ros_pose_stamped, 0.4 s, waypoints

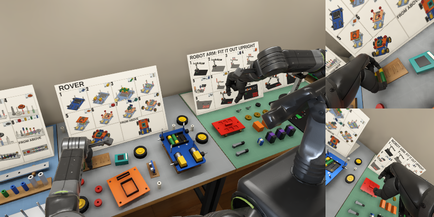R 424 -129 242, 0 0 -100, 99 -11 0, 18, tips 15 24 124, 15 70 125, 7 43 74, -10 40 66, -21 39 59. L 577 422 25, 0 0 -100, -99 16 0, 28, tips 15 -16 124, 15 -75 125, 6 -44 65, -10 -41 58, -21 -40 53. Base. Camera -50 439 758, 67 -37 -64, -48 -88 0
right_pose: {position: {x: 0.4243, y: -0.1292, z: 0.2425}, orientation: {x: 0.745, y: 0.667, z: 0.001, w: 0.000}}
right_gripper: {position: 0.0180}
right_thumb: {thumb_x: 0.0148, thumb_y: 0.0235, thumb_z: 0.1241}
right_index: {index_x: 0.0148, index_y: 0.0696, index_z: 0.1254}
right_middle: {middle_x: 0.0067, middle_y: 0.0435, middle_z: 0.0742}
right_ring: {ring_x: -0.0098, ring_y: 0.0401, ring_z: 0.0658}
right_little: {little_x: -0.0214, little_y: 0.0386, little_z: 0.0594}
left_pose: {position: {x: 0.5767, y: 0.4221, z: 0.0252}, orientation: {x: -0.649, y: 0.761, z: -0.001, w: 0.000}}
left_gripper: {position: 0.0285}
left_thumb: {thumb_x: 0.0148, thumb_y: -0.0160, thumb_z: 0.1243}
left_index: {index_x: 0.0150, index_y: -0.0749, index_z: 0.1254}
left_middle: {middle_x: 0.0062, middle_y: -0.0440, middle_z: 0.0654}
left_ring: {ring_x: -0.0096, ring_y: -0.0406, ring_z: 0.0578}
left_little: {little_x: -0.0214, little_y: -0.0405, little_z: 0.0528}
base: {forward: 0.0000, left: 0.0000, turn_left: 0.000}

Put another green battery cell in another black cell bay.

right_pose: {position: {x: 0.4242, y: -0.1292, z: 0.2426}, orientation: {x: 0.745, y: 0.667, z: 0.001, w: 0.000}}
right_gripper: {position: 0.0185}
right_thumb: {thumb_x: 0.0146, thumb_y: 0.0228, thumb_z: 0.1240}
right_index: {index_x: 0.0147, index_y: 0.0698, index_z: 0.1254}
right_middle: {middle_x: 0.0065, middle_y: 0.0434, middle_z: 0.0744}
right_ring: {ring_x: -0.0098, ring_y: 0.0402, ring_z: 0.0655}
right_little: {little_x: -0.0212, little_y: 0.0388, little_z: 0.0598}
left_pose: {position: {x: 0.5713, y: 0.4138, z: 0.0541}, orientation: {x: -0.649, y: 0.761, z: -0.001, w: 0.001}}
left_gripper: {position: 0.0135}
left_thumb: {thumb_x: 0.0160, thumb_y: -0.0268, thumb_z: 0.1225}
left_index: {index_x: 0.0160, index_y: -0.0650, index_z: 0.1238}
left_middle: {middle_x: 0.0063, middle_y: -0.0445, middle_z: 0.0627}
left_ring: {ring_x: -0.0106, ring_y: -0.0419, ring_z: 0.0562}
left_little: {little_x: -0.0212, little_y: -0.0410, little_z: 0.0518}
